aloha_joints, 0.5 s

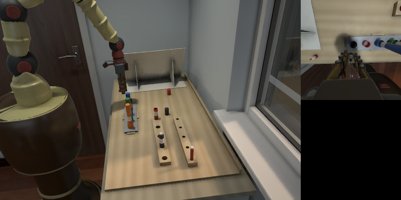R joints -26 8 41 102 1 29 25, 448 204 121, 0 1 -100, 0 -100 -1, 20. Torso joints 274. Base. Camera 526 -1025 732, 6 87 -49, 99 -10 -7
[-0.447, 0.135, 0.718, 1.787, 0.016, 0.497, 0.432, 0.15, 0.274, 0.000, 0.000, 0.000]

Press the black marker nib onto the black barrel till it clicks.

[-0.291, 0.218, 0.648, 1.654, 0.002, 0.617, 0.288, 0.08, 0.274, 0.000, 0.000, 0.000]
